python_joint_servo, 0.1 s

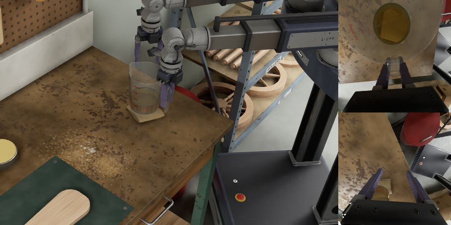R joints -15 116 126 0 -90 -88, 669 0 111, 0 0 -100, -98 -22 0, 70. L joints 6 90 98 0 -90 128, 636 227 111, 0 0 -100, -73 -69 0, 22. Torso joints 740. Camera 949 1610 1287, -17 -74 -65, -98 15 9
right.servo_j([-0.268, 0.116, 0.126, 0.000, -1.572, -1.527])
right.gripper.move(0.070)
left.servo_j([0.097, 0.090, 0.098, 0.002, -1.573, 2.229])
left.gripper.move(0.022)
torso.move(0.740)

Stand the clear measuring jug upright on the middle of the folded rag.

left.servo_j([0.088, 0.084, 0.093, 0.012, -1.568, 2.238])
left.gripper.move(0.000)
